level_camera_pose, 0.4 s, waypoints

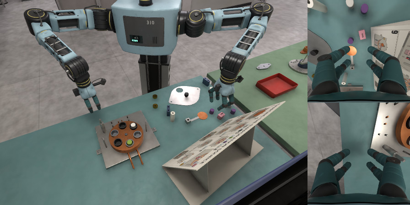R -310 595 560, 0 100 0, 51 0 -86, 38, tips 18 -27 131, 19 27 131, -19 28 131, -19 -27 131. L 286 590 555, -1 100 0, 40 0 -91, 39, tips 19 28 131, 19 -28 131, -19 -28 131, -19 28 131. Base. Camera 1555, -2 72 69, 100 3 0
R423649390500600500551500414038t500500500i500500500m500500500r500500500 L572648389499600500540500409039t500500500i500500500m500500500r500500500 B500500500

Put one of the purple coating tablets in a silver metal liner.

R422649390500600500551500414039i500501500 L594661393500600500570500429040
